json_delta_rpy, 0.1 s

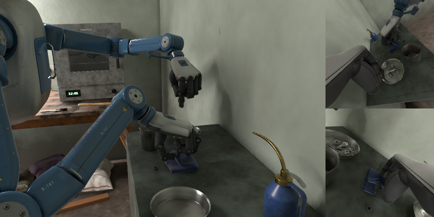R 619 -231 31, 18 0 -98, 98 -3 18, 16, tips 25 40 154, 24 93 156, 9 62 100, -14 57 92, -30 56 83. L 690 27 146, 1 -6 -100, -20 98 -6, 0, tips 30 -62 114, 25 -67 176, 8 -62 105, -14 -57 94, -32 -55 85. Camera 406 -1038 471, 18 94 -30, 98 -19 -2

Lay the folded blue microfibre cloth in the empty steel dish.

{"right": {"grip": 0.11, "middle": {"middle_x": 0.0, "middle_y": 0.5, "middle_z": 1.8}}}
